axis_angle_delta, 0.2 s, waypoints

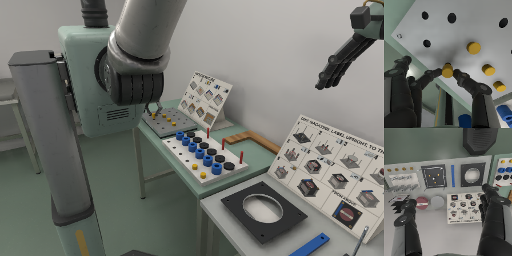R 402 -537 499, 0 0 -100, 0 100 0, 126, tips 0 -75 145, 23 74 147, 0 74 147, -23 74 147. L 399 553 51, 0 1 -100, 71 -71 -1, 19, tips 0 18 145, 23 -78 145, 0 -19 146, -23 -78 145. Base. Camera -68 -729 622, 45 77 -45, 87 -50 1

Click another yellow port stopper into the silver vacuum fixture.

right position: 0.0 0.0 0.0; rotation: 0.39 -0.92 0.01 0.1
left position: -0.1 -0.2 -0.2; rotation: 0.42 0.91 0.02 0.6; gripper: 0.4; thumb: 0.0 -0.7 -0.2; index: 0.0 0.0 0.0; middle: 0.0 1.0 -0.3; ring: 0.0 0.0 0.0
base: 0.0 0.0 0.0
